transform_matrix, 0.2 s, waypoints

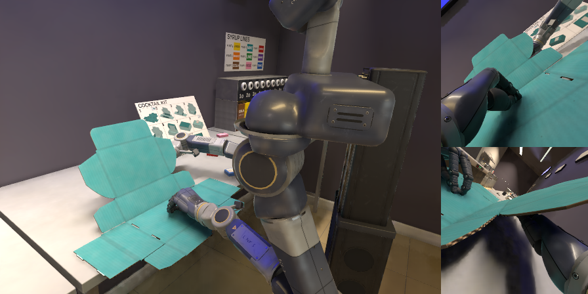R 569 -160 894, 9 53 -85, 14 83 53, 29, tips 55 104 74, 27 143 97, 4 154 102, -18 145 97, -40 122 85. L 395 -46 892, 65 -30 -70, -63 29 -72, 0, tips 12 -50 122, 22 -47 124, 3 -52 127, -13 -47 122, -28 -49 110. Base. Camera 10 665 1368, 32 -90 -31, -94 -35 4
right matrix: -0.986 0.141 0.086 0.569 0.165 0.835 0.525 -0.160 0.002 0.532 -0.847 0.894; gripper: 0.029; thumb: 0.055 0.104 0.074; index: 0.027 0.143 0.097; middle: 0.004 0.154 0.102; ring: -0.018 0.145 0.097; little: -0.040 0.122 0.085
left matrix: -0.419 -0.632 0.652 0.395 -0.908 0.294 -0.298 -0.046 -0.003 -0.717 -0.697 0.892; gripper: 0.000; thumb: 0.012 -0.050 0.122; index: 0.022 -0.047 0.124; middle: 0.003 -0.052 0.127; ring: -0.013 -0.047 0.122; little: -0.028 -0.049 0.110
base: 0.000 0.000 0.000

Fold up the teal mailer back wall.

right matrix: -0.990 0.119 0.071 0.562 0.138 0.839 0.526 -0.150 0.003 0.531 -0.847 0.900; gripper: 0.030; thumb: 0.056 0.104 0.074; index: 0.028 0.144 0.096; middle: 0.004 0.153 0.102
left matrix: -0.416 -0.643 0.643 0.396 -0.910 0.295 -0.292 -0.046 -0.002 -0.707 -0.708 0.883; thumb: 0.016 -0.049 0.122; index: 0.021 -0.044 0.123; middle: 0.004 -0.046 0.124; ring: -0.012 -0.046 0.122
